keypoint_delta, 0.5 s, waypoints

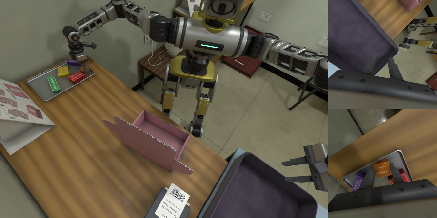R -396 693 747, 0 100 0, 58 0 -82, 42. L 438 475 128, -20 97 13, 12 -11 99, 35. Base. Camera 1500, 9 82 57, 99 -11 0

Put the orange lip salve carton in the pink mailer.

R533425473504501491493501507 L500500500 B500500500
